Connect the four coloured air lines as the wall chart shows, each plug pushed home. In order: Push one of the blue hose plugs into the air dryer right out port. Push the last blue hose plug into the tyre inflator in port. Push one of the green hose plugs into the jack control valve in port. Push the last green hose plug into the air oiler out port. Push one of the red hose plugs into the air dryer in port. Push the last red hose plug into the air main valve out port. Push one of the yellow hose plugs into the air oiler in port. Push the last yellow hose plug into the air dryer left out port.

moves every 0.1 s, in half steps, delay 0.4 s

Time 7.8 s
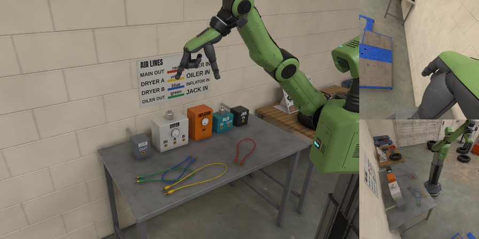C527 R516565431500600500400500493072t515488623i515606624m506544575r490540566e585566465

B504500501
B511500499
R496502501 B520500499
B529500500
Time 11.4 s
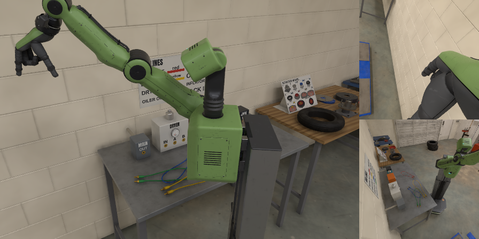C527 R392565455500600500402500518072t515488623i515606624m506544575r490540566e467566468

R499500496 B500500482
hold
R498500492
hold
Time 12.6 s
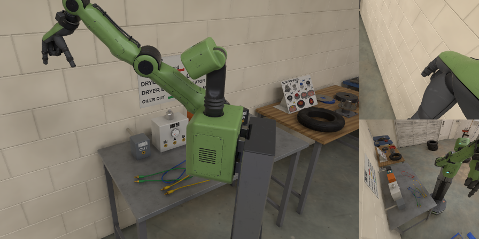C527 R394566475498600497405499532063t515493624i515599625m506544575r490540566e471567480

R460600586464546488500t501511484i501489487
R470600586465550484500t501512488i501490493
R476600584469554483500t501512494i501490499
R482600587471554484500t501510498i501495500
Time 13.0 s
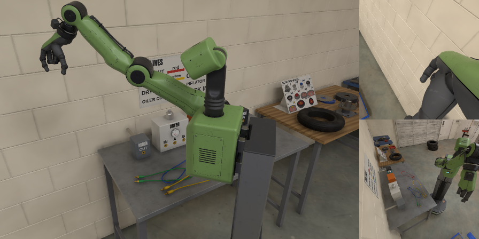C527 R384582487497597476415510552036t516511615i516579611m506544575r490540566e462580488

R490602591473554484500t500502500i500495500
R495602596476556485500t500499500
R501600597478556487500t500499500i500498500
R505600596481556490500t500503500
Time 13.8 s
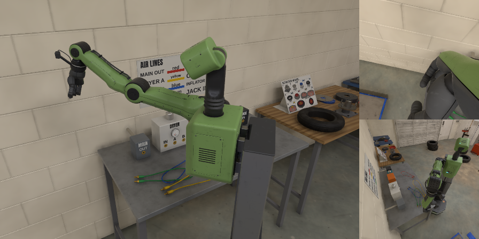C527 R379622522483583447475549584016t517524607i517567608m506544575r490540566e456607510

R532594595496552499500t500500501i499502501m500500501r500500501
R542592593498552500500
R548590587500550500500
R557586581502548500500i500501500
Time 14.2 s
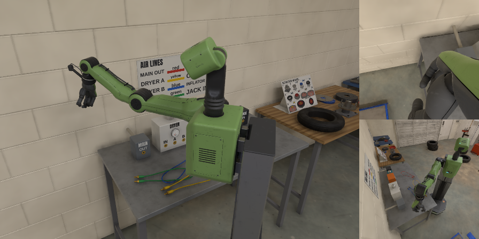C527 R382643542464579450511556582012t517527606i518565607m506544573r490540565e458623520

R562582577504548501500
R572580575506546500500
R582580572508544498500
R589578567509540496500
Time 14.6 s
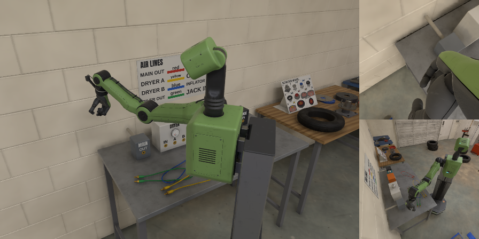C527 R392664563447579469543557570013t517527606i517567608m506543574r490540566e465642528

R592576562509538496500
R596574554511538493500
R599572550510536491500
R600572545510534489500
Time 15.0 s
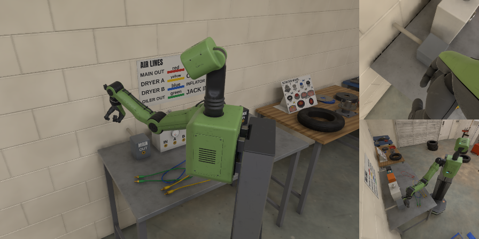C527 R407678577441580489562553558013t517527606i517567608m506544574r490540566e478659535

R600574545510534489500
R603574540509532487500
R605572534509532485500
R610568526511530485500
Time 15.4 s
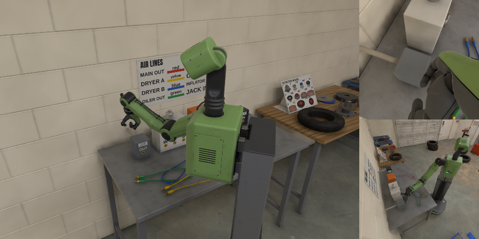C527 R430696590447584512580545541013t517527606i517567608m506544574r490540566e493671539

R612564520511528485500
R615566508510526483500
R615568500510524481500
R613570490510520481500
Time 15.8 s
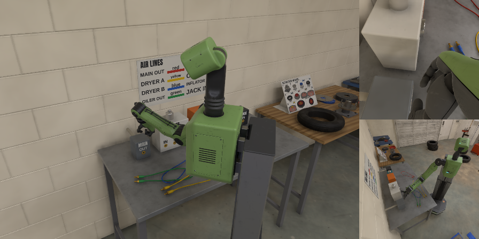C527 R450710597458587528590535526013t517527606i517567608m506544574r490540566e509679542

R614568484508518484500
R612568478508518484500
R605566476506520482500
R595566483502528483500
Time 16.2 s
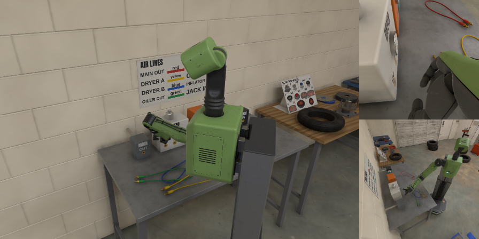C527 R478726597477588541597520510013t517527606i517567608m506544574r490540566e526685542

R582564490500534482500
R557552496498532484500
R533534498495524489500
R512516499497514495500
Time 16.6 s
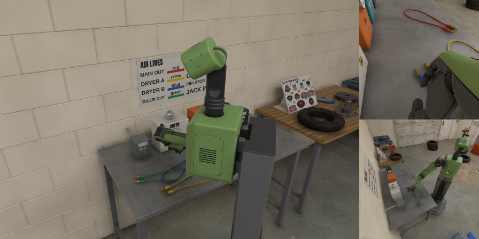C527 R500740593496588547599508493013t517527606i517567608m506544574r490540566e539689538

R504504499
hold
hold
R508502508497504495500
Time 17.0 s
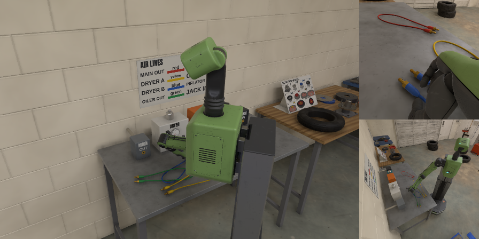C527 R507747593509589544598501478013t517527606i517567608m506544574r490540566e536689537

R515506517493512489500
R516512523489520488500
R516520523487522489500
R512524516491514496500
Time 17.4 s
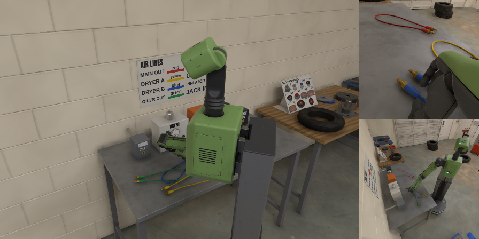C527 R508747593511589544597499477013t517527606i517567608m506544574r490540566e535689538

R506524509496502501500
R503520503501496504500
R500514502
R500508500500498502500
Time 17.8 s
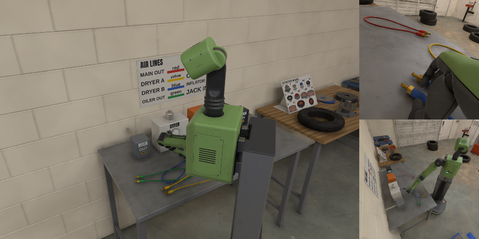C527 R511751597522591534593491465013t517527606i517567608m506544574r490540566e525685541

hold
hold
hold
Rm500500501
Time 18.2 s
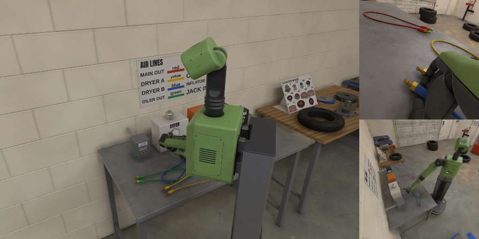C527 R512754598519592535594493467013t517528606i517567608m506543574r490540566e524685541

Rt500504501i501495500
hold
Ri499500500
Ri499502500
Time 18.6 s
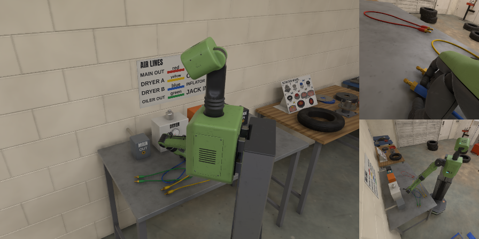C527 R512754598519592535594493467012t518528606i517567608m506543574r490540566e524685541

hold
Rt499502501
Rt499503500
hold
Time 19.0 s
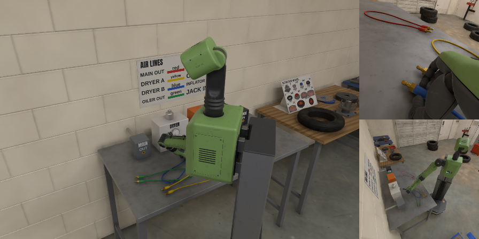C527 R511754598519592535594493467007t518532606i517566608m506543574r490540566e524685541

hold
Rt499497500i500498499
Rt500501498i501494497m500500499r500500499
Rt501507496i502490495m500500497r500500497
Rt501512494i502488494m500500497
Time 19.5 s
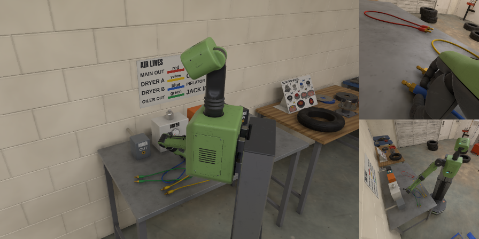C527 R511754598519592535594493467005t518535606i517566608m506543574r490540566e524685541

Rt501511495i502490496m500500497r500500497
Ri502490496m500500497r500500497
Rt501510496m500500497
Ri502488495m500500497r500501497
